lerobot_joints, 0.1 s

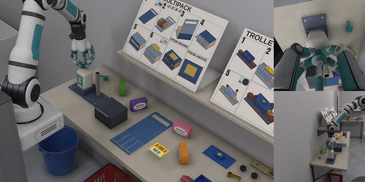R joints -26 29 103 -7 48 98, 550 214 170, 4 -9 -100, 40 -91 10, 28, tips 0 -21 144, 21 -7 145, 13 18 145, -13 18 145, -20 -7 145. Torso joints 784. Base. Camera -532 -1069 1238, 61 52 -59, 67 -74 4
{"j1.pos": -26.1, "j2.pos": 28.9, "j3.pos": 103.0, "j4.pos": -7.5, "j5.pos": 48.2, "j6.pos": 97.5, "grip.pos": 18, "thumb_x.pos": 0.0, "thumb_y.pos": -21.1, "thumb_z.pos": 144.3, "index_x.pos": 20.8, "index_y.pos": -7.2, "index_z.pos": 145.0, "middle_x.pos": 13.2, "middle_y.pos": 17.7, "middle_z.pos": 145.2, "ring_x.pos": -13.1, "ring_y.pos": 18.4, "ring_z.pos": 145.1, "little_x.pos": -20.2, "little_y.pos": -6.9, "little_z.pos": 144.9, "t1.pos": 784.5, "forward.pos": 0.0, "left.pos": 0.0, "turn_left.pos": 0.0}

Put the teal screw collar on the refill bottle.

{"j1.pos": -26.0, "j2.pos": 29.6, "j3.pos": 102.1, "j4.pos": -7.3, "j5.pos": 49.3, "j6.pos": 106.8, "grip.pos": 8, "thumb_x.pos": 1.0, "thumb_y.pos": -14.1, "thumb_z.pos": 140.7, "index_x.pos": 10.0, "index_y.pos": -1.4, "index_z.pos": 139.2, "middle_x.pos": 4.3, "middle_y.pos": 6.8, "middle_z.pos": 138.3, "ring_x.pos": -4.7, "ring_y.pos": 8.0, "ring_z.pos": 138.8, "little_x.pos": -11.0, "little_y.pos": -3.3, "little_z.pos": 140.3, "t1.pos": 784.3, "forward.pos": 0.0, "left.pos": 0.0, "turn_left.pos": 0.0}
